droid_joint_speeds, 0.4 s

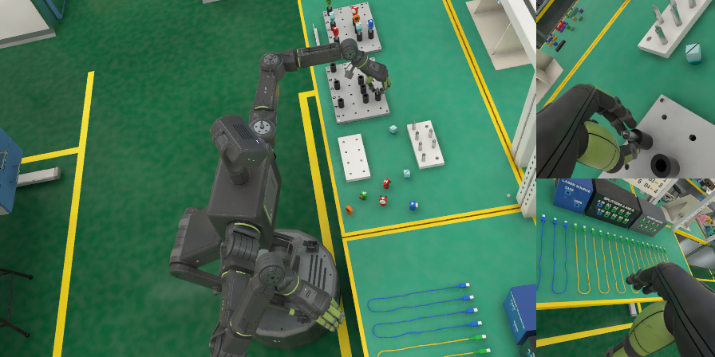R joints 141 81 -83 116 -88 115 -131, 317 -401 332, 0 0 -100, 94 -34 0, 96, tips 15 -12 123, 21 106 124, 4 106 125, -13 107 122, -28 104 102. L joints 78 95 -77 83 105 -56 -24, 415 588 70, 0 0 -100, -99 14 0, 15, tips 15 -32 124, 24 -63 126, 6 -61 125, -10 -41 60, -22 -41 54. Torso joints 280. Camera 519 -871 1750, -24 51 -83, 97 15 -19

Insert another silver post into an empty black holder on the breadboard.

[0.00, 0.00, 0.00, 0.00, 0.00, 0.00, 0.00, 0.00, 0.000, 0.000, 0.000, 0.000, 0.000, 0.000, 0.000, 0.000, 0.000, 0.000, 0.000, 0.000, 0.000, 0.000, 0.000, 0.02, 0.00, 0.03, 0.00, -0.02, -0.05, 0.02, 0.73, 0.000, 0.000, 0.000, 0.000, 0.000, 0.000, 0.000, 0.000, 0.000, 0.000, 0.000, 0.004, 0.002, 0.003, 0.008, 0.000]
